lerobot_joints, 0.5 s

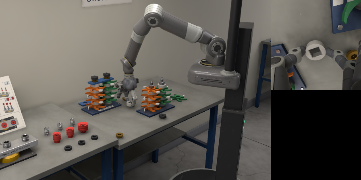R joints -33 58 -34 108 42 37 -4, 560 21 37, -1 -8 -100, 77 -64 4, 46, tips 0 -37 176, 30 110 169, 0 33 178, -30 109 170. Torso joints 866. Base. Camera -224 1955 903, 34 -87 -35, -93 -36 1
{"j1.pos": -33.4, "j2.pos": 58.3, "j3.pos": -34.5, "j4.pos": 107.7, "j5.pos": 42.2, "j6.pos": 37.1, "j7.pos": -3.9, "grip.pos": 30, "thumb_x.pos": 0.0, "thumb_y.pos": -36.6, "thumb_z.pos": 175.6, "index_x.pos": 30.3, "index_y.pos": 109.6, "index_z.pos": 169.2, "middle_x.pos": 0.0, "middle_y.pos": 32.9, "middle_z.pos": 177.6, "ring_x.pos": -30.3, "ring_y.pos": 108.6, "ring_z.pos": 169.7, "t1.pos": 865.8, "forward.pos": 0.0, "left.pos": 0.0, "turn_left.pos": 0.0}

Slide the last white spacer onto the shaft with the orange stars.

{"j1.pos": -39.6, "j2.pos": 48.0, "j3.pos": -43.3, "j4.pos": 111.7, "j5.pos": 32.2, "j6.pos": 46.5, "j7.pos": -2.2, "grip.pos": 21, "thumb_x.pos": 0.0, "thumb_y.pos": -24.1, "thumb_z.pos": 172.7, "index_x.pos": 30.3, "index_y.pos": 103.0, "index_z.pos": 173.3, "middle_x.pos": 0.0, "middle_y.pos": 15.5, "middle_z.pos": 172.5, "ring_x.pos": -30.3, "ring_y.pos": 98.9, "ring_z.pos": 175.1, "t1.pos": 865.6, "forward.pos": 0.0, "left.pos": 0.0, "turn_left.pos": 0.0}
